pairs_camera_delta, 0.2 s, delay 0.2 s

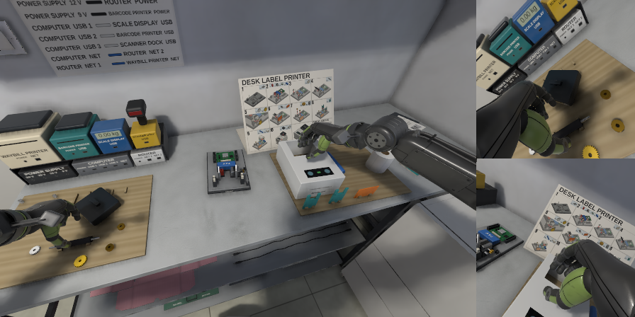R 216 -28 623, -31 57 76, -32 -82 48, 30, tips 15 24 124, 21 69 126, 4 69 125, -12 70 122, -28 72 109. L -436 186 512, 0 73 69, 23 67 -71, 40, tips 15 -9 124, 15 -84 125, 6 -43 74, -9 -40 66, -21 -39 59. Base. Head 0 44. Camera 1380, 0 -72 -69

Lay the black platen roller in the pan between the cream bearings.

R: position x=+0 y=+0 z=+0 grip=-1 thumb thumb_x=+0 thumb_y=+0 thumb_z=+0 index index_x=+0 index_y=+0 index_z=+0 ring ring_x=+0 ring_y=+0 ring_z=+0 little little_x=+0 little_y=+0 little_z=+0 | L: position x=-17 y=+20 z=+6 rotation rx=+0.0 ry=-0.2 rz=-0.2 grip=+1 thumb thumb_x=+0 thumb_y=+0 thumb_z=+0 index index_x=+0 index_y=+0 index_z=+0 middle middle_x=+0 middle_y=-1 middle_z=+0 ring ring_x=+0 ring_y=+0 ring_z=-1 little little_x=+0 little_y=+0 little_z=+0 | base forward=+0 left=+0 turn_left=+0.0 | head pan=+0.2 tilt=+0.0
